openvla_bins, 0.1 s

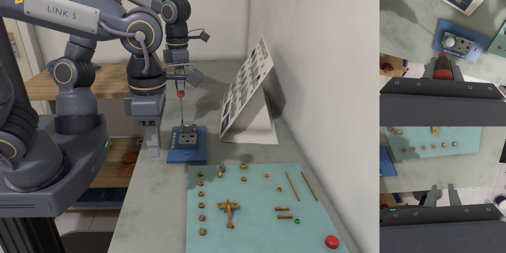R -69 40 574, 4 88 47, -1 47 -88, 24. L -32 -134 925, 4 88 47, 20 46 -87, 29. Base. Camera 1350, -4 -88 -47

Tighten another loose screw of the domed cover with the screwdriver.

128 128 128 128 128 128 56 128 128 128 130 167 149 3 128 128 128
